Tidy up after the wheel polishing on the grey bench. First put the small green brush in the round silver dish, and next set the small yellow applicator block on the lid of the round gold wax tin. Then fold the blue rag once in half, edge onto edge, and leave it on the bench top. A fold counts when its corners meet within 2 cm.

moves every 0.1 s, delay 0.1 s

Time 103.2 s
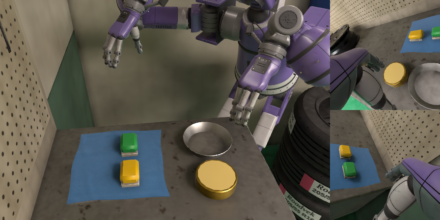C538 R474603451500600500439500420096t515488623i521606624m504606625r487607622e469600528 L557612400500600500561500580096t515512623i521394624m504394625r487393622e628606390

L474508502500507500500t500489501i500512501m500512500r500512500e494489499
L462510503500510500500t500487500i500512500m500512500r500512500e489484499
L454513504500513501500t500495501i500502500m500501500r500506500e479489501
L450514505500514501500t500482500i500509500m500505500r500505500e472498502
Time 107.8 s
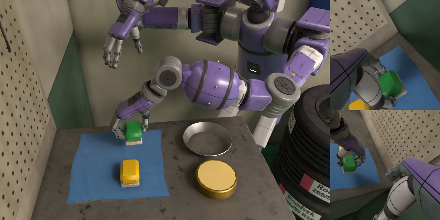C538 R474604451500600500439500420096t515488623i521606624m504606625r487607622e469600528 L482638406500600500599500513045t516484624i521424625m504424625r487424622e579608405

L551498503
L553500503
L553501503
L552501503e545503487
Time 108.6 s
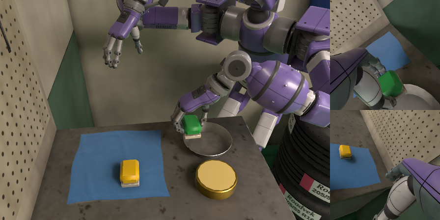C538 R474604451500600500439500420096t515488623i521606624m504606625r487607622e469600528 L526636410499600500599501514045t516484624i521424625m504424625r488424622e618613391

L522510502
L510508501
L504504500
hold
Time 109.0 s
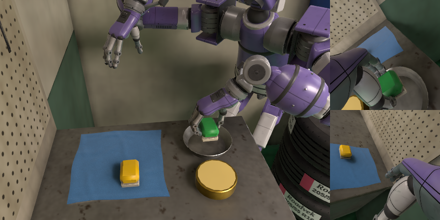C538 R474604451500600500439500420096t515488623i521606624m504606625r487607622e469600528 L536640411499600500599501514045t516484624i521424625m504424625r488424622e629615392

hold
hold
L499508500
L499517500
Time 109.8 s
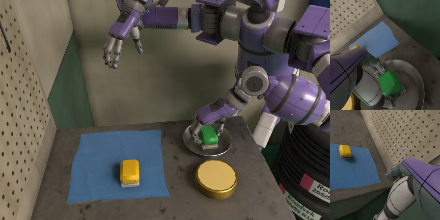C538 R474604451500600500439500420096t515488623i521606624m504606625r487607622e469600528 L537648411500600501599500513045t516484624i521424625m504424625r488424622e630619393

hold
L500501500
hold
hold
Lt500491499i500505500m500503500r500501500
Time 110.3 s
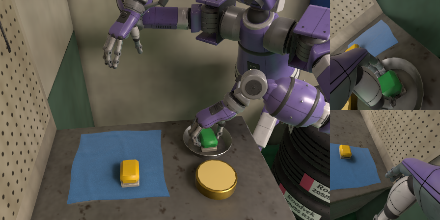C538 R474604451500600500439500420096t515488623i521606624m504606625r487607622e469600528 L536650411500600501599500513045t515484624i521424625m504424625r488424622e631620393

Lt501500500i500500501m500501500r500501500
Lt500501500i500499500m500499500r500499500
Lt500501500i500498500m500498500r500498500
Lt499501500i500498499m500497500r500497500
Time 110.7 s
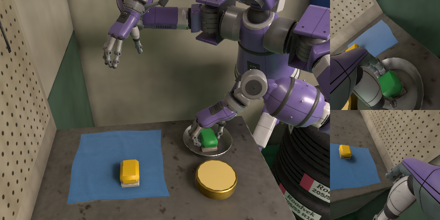C538 R474604451500600500439500420096t515488623i521606624m504606625r487607622e469600528 L536650411500600501599500513048t515486624i521422626m504423625r488423622e631620393

Lt500502500i500497500m500497500r500497500
Lt500508500i500492500m500492500r500491500
Li500492500r500491500
hold
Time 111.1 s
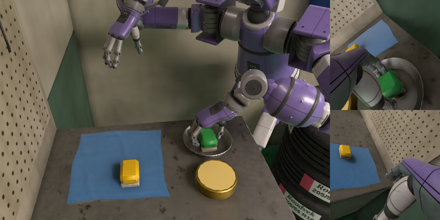C538 R474604451500600500439500420096t515488623i521606624m504606625r487607622e469600528 L536650411500600501599500513059t515490625i521416626m504416625r488416622e631620393

Lm500498500
L500495500
L500484500e497489497
L497471499
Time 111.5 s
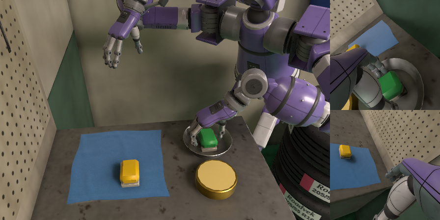C538 R474604451500600500439500420096t515488623i521606624m504606625r487607622e469600528 L536649410500600501599500513066t515494624i521413626m504413625r488412622e630620393

L492459496
L480463489
L465479480499500501500
L454492474498501502500
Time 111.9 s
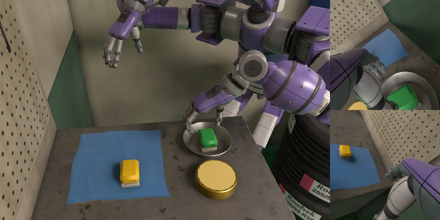C538 R474603451500600500439500420096t515488623i521606624m504606625r487607622e469600528 L532635408500600501599500513066t515494624i521413626m504413625r488412622e624613391

L451499473
L451500473498501502500e461494507
L450501472e462491509
L451501472498500503500e460493512
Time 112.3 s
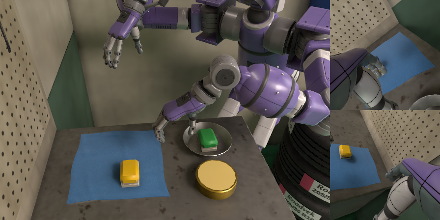C538 R474604451500600500439500420096t515488623i521606624m504606625r487607622e469600528 L512633397498600499599502512066t515494624i521413626m504413625r488412622e607610393

L451502472498500503500e457494516
L453506473498500503500e456494520
L456511475497500503500e457493523
L465514480
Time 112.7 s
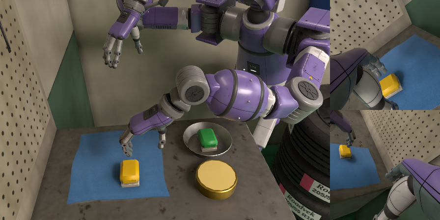C538 R474604451500600500439500420096t515488623i521606624m504606625r487607622e469600528 L492634384496600498599504511066t515494624i521413626m504413625r488412622e588607399

L478515487498500502500
L490510493
L496506497
hold
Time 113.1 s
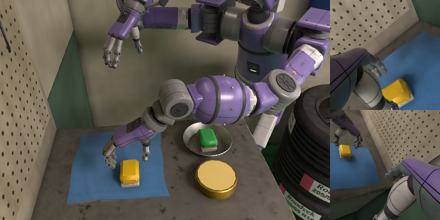C538 R474604451500600500439500420096t515488623i521606624m504606625r487607622e469600528 L481639378494600496599507511066t515494624i521413626m504413625r488412622e577605406

hold
hold
L500509499499499501500
L500518499499498501500
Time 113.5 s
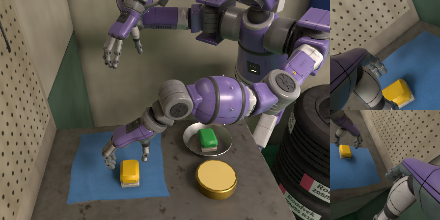C538 R474604451500600500439500420096t515488623i521606624m504606625r487607622e469600528 L481640378493600495599507511066t515494624i521413626m504413625r488412622e577606406

L500522499
L499521499
L499517500
L500512501
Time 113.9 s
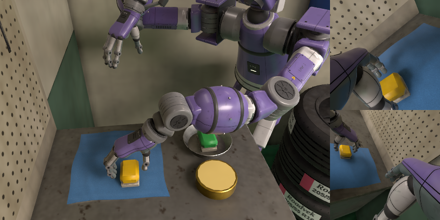C538 R474604451500600500439500420096t515488623i521606624m504606625r487607622e469600528 L481648377493600495599508512066t515494624i521413626m504413625r488412622e578610406

hold
hold
L500500499
hold
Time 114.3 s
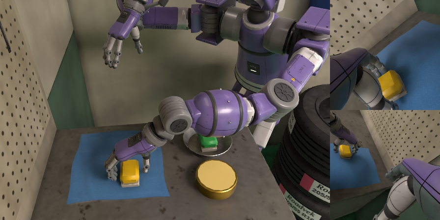C538 R474604451500600500439500420096t515488623i521606624m504606625r487607622e469600528 L481651378492600495599508512066t515494624i521413626m504413625r488412622e578612406

Lt500497500i500502500m500503500r500502500
Lt500491500i500508500m500508500r500508500
Lt500488500i500511500m500512500r500511500
Lt500489500i500511500m500512500r500512500
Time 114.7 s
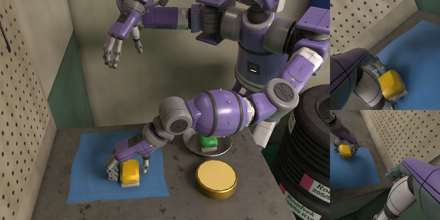C538 R474604451500600500439500420096t515488623i521606624m504606625r487607622e469600528 L481651378492600495599508512056t515489624i521418626m504418625r488417622e578612406

Lt500490500i500511500m500507500r500511500
Lt500501500i500501500m500501500r500506500
Lt500492499i500502499m500501499r500501499
Lt500484498i499505499m500502499r500502499
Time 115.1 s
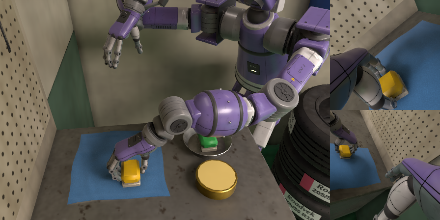C538 R474604451500600500439500420096t515488623i521606624m504606625r487607622e469600528 L481651378492600495599508512048t516487625i521424626m504424626r488426622e578612406

L500499500t500480497i499508499m501503499
L500491500t500482497i500508499m501504499r500502500
L501480500t500481496i500511498m501507498
L505467500m500507499
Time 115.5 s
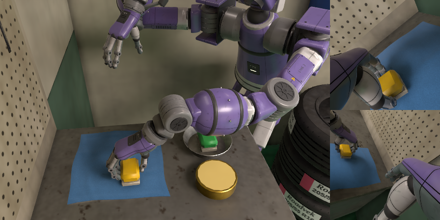C538 R474604451500600500439500420096t515488623i521606624m504606625r487607622e469600528 L481648378492600495599508512045t516484625i521424626m504424625r487424622e578612406

L512460499t499482497r500503499
L528467498e528488479
L543481496e544499473
L551493495
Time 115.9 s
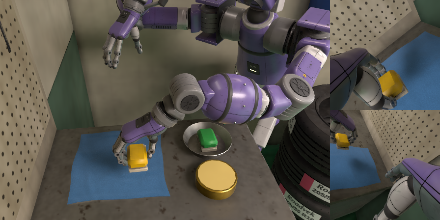C538 R474604451500600500439500420096t515488623i521606624m504606625r487607622e469600528 L489634377492600494599508513045t516485625i521425625m504425626r487425622e584606401

L553498495
L553501496
L553502496
L553501495
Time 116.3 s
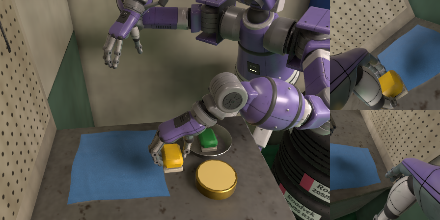C538 R474604451500600500439500420096t515488623i521606624m504606625r487607622e469600528 L512633376492599494599509513045t516485625i521425625m504425626r487425622e606610393

L552502495
L548506496e546502498
L542511497
L529512498
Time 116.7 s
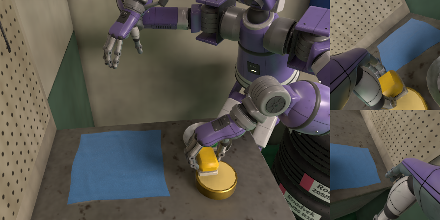C538 R474604451500600500439500420096t515488623i521606624m504606625r487607622e469600528 L531634375492599494599509513045t516485625i521425625m504425626r487425622e627613391

L516511498
L506507499
hold
hold
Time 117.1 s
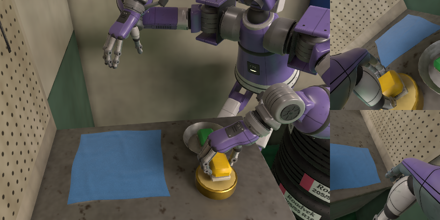C538 R474604451500600500439500420096t515488623i521606624m504606625r487607622e469600528 L539638374492600494599508512045t516485625i521425625m504425626r487425622e636614392

hold
L500504500
L500508500
L500509500
L500507500
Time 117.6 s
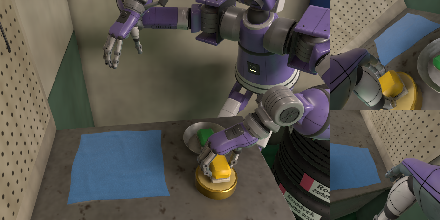C538 R474604451500600500439500420096t515488623i521606624m504606625r487607622e469600528 L539641374492600495599508512045t516485625i521425625m504425626r487425622e636615392

L500504500t498481496r501502500
hold
L500500500
hold
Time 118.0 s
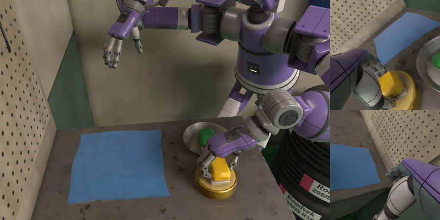C538 R474604451500600500439500420096t515488623i521606624m504606625r487607622e469600528 L539642374492600495599508512045t514485624i521425625m504425626r488424622e637616393

R500501499t500502501i500498501m500497500r500497500 Lt500486498i500507499m500505499r500502500
R502505496500503500500t500508501i500492501m500492500r500492500e500497500 Lt500495500i500502500m500502500r500501500
R505510492500507500500t500511501i500489501m500488500r500488500e500494498 Lt500501500i500499500m500499500r500499500
R509517486500512500500t500512500i500487500m500488500r500488500e500495489 Lt500501500i500499500
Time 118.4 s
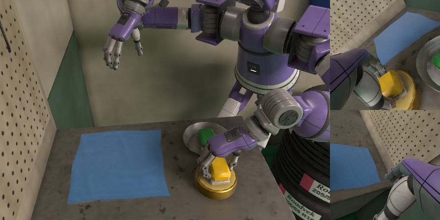C538 R474605450500600500437500422092t515493624i521600626m504601625r488601622e469599528 L539642374492600495599508512046t514486624i521424626m504424626r488424622e637616393

R512524480500516499500t500512500i500489500m500488500r500488500e500495482 Lt500501500i500498500m500498500r500498500
R514528477500518499500t500512500i500489500m500488500r500488500e501493477 Lt500502500i500497500m500497500r500497500
R514528477500519500500t500514500i500488500m500488500r500488500e502492473 L500498500t500505500i500494500m500493500r500493500
R514528478500519500500t500513500i500489500m500488500r500488500e503490472 L500490500t500508500i500491500m500490500r500490500
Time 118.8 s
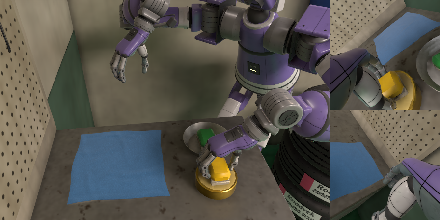C538 R480615441501600500420501439061t515508624i521585626m504585625r488585622e470597521 L539642374492600494599508512052t514488624i521421625m504421626r488421622e637615393

R514528478500518499500t500511500i500489500m500489500r500489500e505489470 L498480500t501505500
R515529476500518500500t500503500i500497500m500499500r500494500e507489466 L487470498501498499500
R515530476500518500500t501515497i500490498m500496499r500497500e509492464 L473469496502496498500i500498500
R514530477500518499500t500501500i500498500m500497500r500499500e511493464 L459481495502494497500
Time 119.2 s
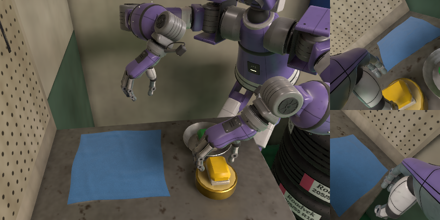C538 R487628432501600501407501463040t515520624i521574625m504576625r488573622e472592507 L535632373493600496599507514066t515494624i521414626m504412626r488412622e633612391

R513528477500519499500t500506499i500495499m500496499e514491463 L449496493502492497500
R512525480500518500500t501514496i500491498m500493498e514493467 L445506493502490497500
R510521484499515500500t500497501i500502501m500500501e514494472 L447512493501490497500
R507516490499510500500i500505501m500501501e510497481 L454523494501491497500
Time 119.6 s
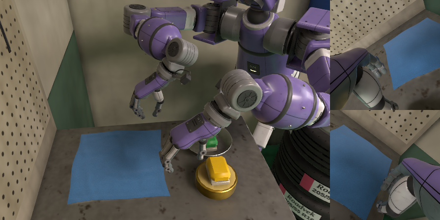C538 R492640423502600501401502490019t516533622i521564624m504569624r488573622e478589492 L514631370499600499596501527066t515494624i521413626m504412626r488412622e610607392

R504509493500506500500m500503501e507497487 L463529495501491498500
R502504497500503500500 L476529496501493498500
L488519497500496499500
L495511499
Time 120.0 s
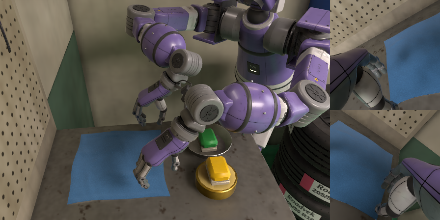C538 R494643420502600500400502498035t515522625i521572625m504572625r488573622e482588486 L501641368503600502593496537066t515494624i521413626m504412626r488412622e592607397

R500500500 L498503500500499501500
hold
hold
R500502500 L501503499t500497500i500502500m500503500r500502499
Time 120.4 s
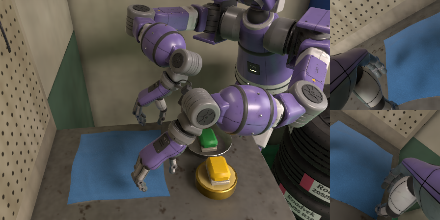C538 R494643420502600500400502498035t515522625i521572625m504572625r488573622e481588486 L500643368502600502592497538066t515494624i521413626m504412626r488412622e591609398

R500506500e500498499 L501506498499500500500t500491500i500508500m500509500r500507499
R500509499e502497498 L501510498t500488500i500511500m500512500r500511500
R500511499500500499500e502497498 L500512498t500489500i500511500m500512499r500512500
R500513500 L501513498t500492500i500505500m500506499r500505500
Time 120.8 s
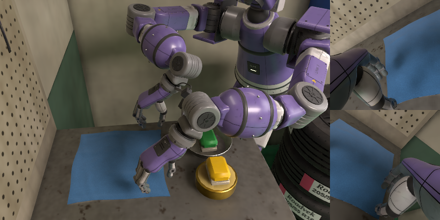C538 R494646420502600500400502498035t515522625i521572625m504572625r488573622e482588486 L500646367502600501592497538048t515485624i521422626m504422626r488421622e591610398

R500512500 L500512498499499500500t500498500i500505500m500504500r500505500
R500511500 L500511498t500498500m500502500
R500510500 L500510499t500498500i500504500
R500507500 L501507500t500499500i500501500
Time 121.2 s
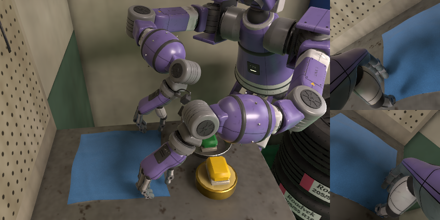C538 R494651420503600500400503498035t515522625i521572625m504572625r488573622e482589486 L501651366502600500592498539037t515480625i521428626m504428625r488427622e592612398

R500505500 L500505500t500499500
L500503500
hold
hold
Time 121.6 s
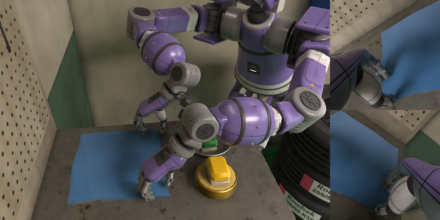C538 R494653420503600500400503498035t515522625i521572625m504572625r488573622e482590485 L501653367502600500592498539035t515479625i521428626m504428625r488428622e592614398

hold
R500501500 L500501500
R500503500 L500503500
R500504500 L500504500
R500504499 L500504500
R500505500 L500505500
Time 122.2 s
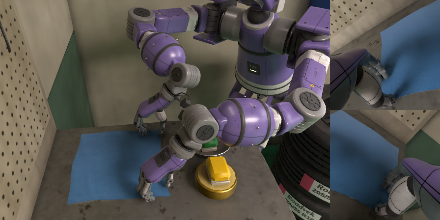C538 R494654420503600500400503498035t515522625i521572625m504572625r488573622e482591485 L501654367502600500592498539035t515479625i521428626m504428625r488428622e592614398

R501505500 L501506500
R501506500
Li500499500
R500505500501500499500m500501501
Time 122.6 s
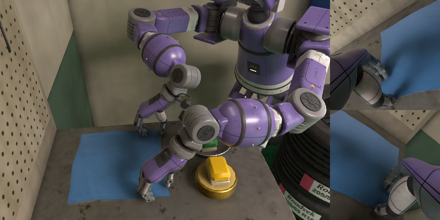C538 R494654420502600499400502498035t515522625i521571625m504571625r488573622e482591485 L501654367501600500592499539035t515479625i521429625m504428625r488428622e592615398

Ri500501501
hold
Rt500506500i500497501m500496501r500495500 Lt500495500i500504500m500504500r500505500
Ri500496500
R501506500t500506500i500495500m500495500r500495500 Lt500495500m500504500r500505500
Rt500505500i500494500m500495500r500495500 Lt500495500i500504501m500504501r500505500
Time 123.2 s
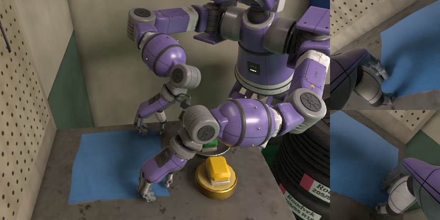C538 R493654420502600499400502498030t515524625i521570626m504569625r488570622e482591485 L501654367501600500592499539031t515476625i521430625m504430625r488430622e592615398

Rt500505500m500495500r500495500 Lt499495500m500504501r500505500
Rt500505500i500495500m500496500r500495500 Lt499495500i500504500m500504500r500505500
Rt500505500i500495500m500496500r500495500 Lt500495500i500506500m500505500r500505500
Rt500505499i500496500m500496500r500495500 Lt500495500i500506500m500505500r500505500
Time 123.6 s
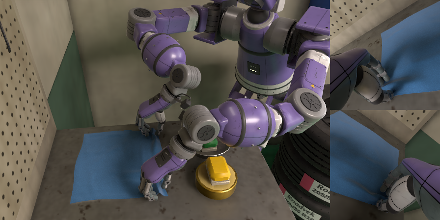C538 R494654420502600499400502498016t515531625i521563625m504562625r488563622e482591485 L501654367501600500592499539019t515470625i521435626m504436625r488437622e592615398

Rt500505499i500496500m500496500r500495500 Lt500495500m500505500r500505500
Rt500505500i500496501m500496501r500494500 Lt500495500i500505500m500505500r500505500
Rm500496500r500494500 Lt500495500i500505500m500505500r500505500
Rt499503500i500496500m500496500r500494500 Lt500495500i500505500m500505500r500505500
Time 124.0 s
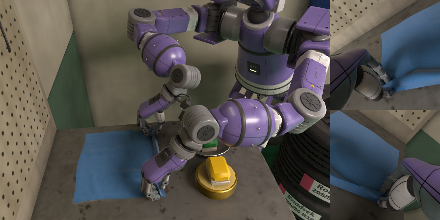C538 R494654420502600499400502498005t516537624i521556625m504557625r488557622e482591485 L501654367501600500592499539006t515464625i521442625m504443625r488443622e592615398

Rt499505500i500494500m500495500r500494500 Lt500494499i500505500m500505500r500505500
Rr500494500 Lt500493499i500505500m500505500r500505500
Rt499506500i500497500m500496500 Lt500496499i500506499m500505500r500505500
Rt499502499i500500499m500495500 Lt500497499i500501499m500506500
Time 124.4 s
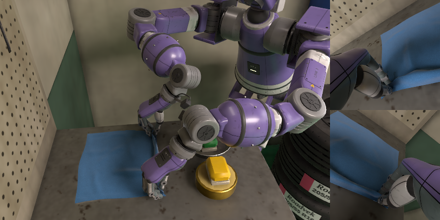C538 R494654420503600499400503498000t516539625i521552626m504552625r487549622e482591485 L501654367502600500592498539000t515462625i521447626m504448626r488449622e592615398

Rt500507497i500494498m500498499 Lt500489497i500506498m501503499
Rt501515495i499489496m500497498 Lt501481494i499510497m501503498
Rt501522492i499487495m500496497 Lt501476491i499513495m501504496
Rt502523492 Lm500505497
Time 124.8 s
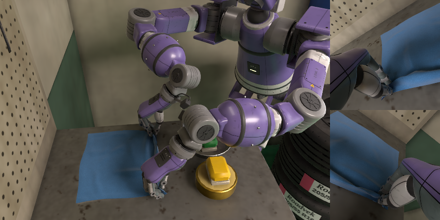C538 R494654420503600499400503498000t515538625i521551626m504550625r488547622e482591485 L501654367502600500592498539000t516463626i521448626m504450626r488453622e592615398

R500502501 L500502500i499512495
R500494500 L500495500
R500488500m501496498 L500488499t501476491m501506497
R500484500 L500483500
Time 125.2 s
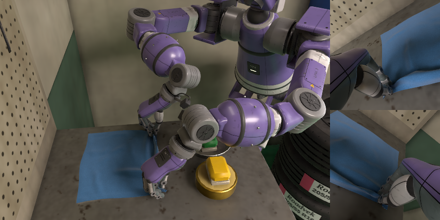C538 R494653420503600500400503498000t516539625i522551626m503549625r488547622e482591485 L501653367503600500592497539000t516463626i522450625m504451625r488453622e592614398

R500488501 L500487501
hold
hold
hold
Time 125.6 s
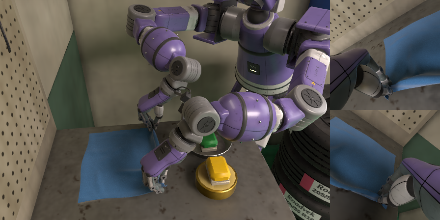C538 R494648420503600500400503498000t516540625i522551626m504549625r488547622e482588486 L501648367502600500592498539000t516463626i522450625m504451625r488453622e592612398

hold
R499486499e502488501 L499487500
R498471499e504474503 L498472500
R499457499e506466505 L499457500500501500500
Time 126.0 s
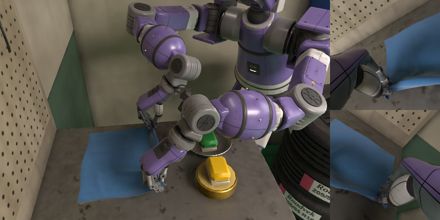C538 R493645419503600500400503498000t516540625i522551626m504549625r488547622e482587486 L500645366502600500592498539000t516463626i522450625m504451625r488453622e591611398

R500451500e509463505 L500450501500501501500
R502446500e511464505 L501446501
R504445500 L504446501499500501500
R505446500 L506446501499500501500
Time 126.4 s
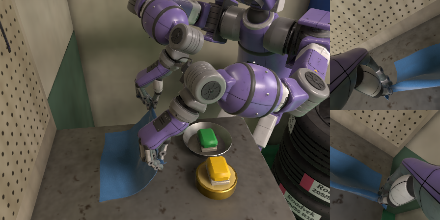C538 R494626419503600500400503498000t516540625i522551626m504549625r488547622e486571488 L500626367501600500592499538000t516463626i522450625m504451625r488453622e589600398

R505446500 L505445500499500502500
R502448500 L502448500498500502500
R496456500 L496456500497500503500
R480486498 L482485499496500505500
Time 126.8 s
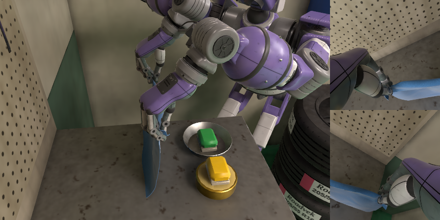C538 R495603420503600500400503498000t516540625i522551626m504549625r488547622e490562489 L502603367499600498592502538000t516463626i522450625m504451625r488453622e587588400

R466518496 L467518498495500508500e489510505
R460536496 L461538496493500510500
R460539496 L462540496491500513500
R463537497 L466538498491500516500
